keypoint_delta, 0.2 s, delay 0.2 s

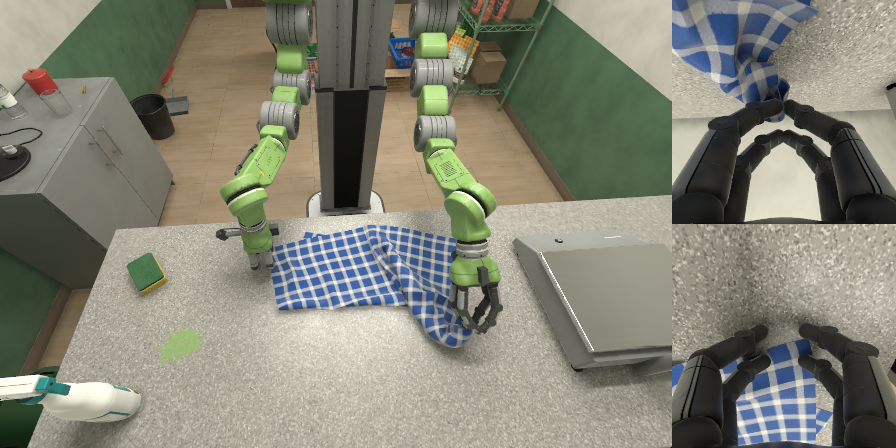R -192 725 407, -3 100 -1, -18 0 98, 30, tips 18 -23 146, 18 23 146, -18 23 147, -18 -23 147. L 300 648 207, 14 70 -70, 99 -8 11, 0, tips 18 5 147, 18 -9 147, -18 -5 148, -18 5 148. Camera 741, 0 81 58, 100 0 0

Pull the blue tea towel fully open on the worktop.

R500502500500500496499500505t500500499i500500500m500501500r500499501 L494544497499497496499497496t500487493i500519491m500521489r500479489
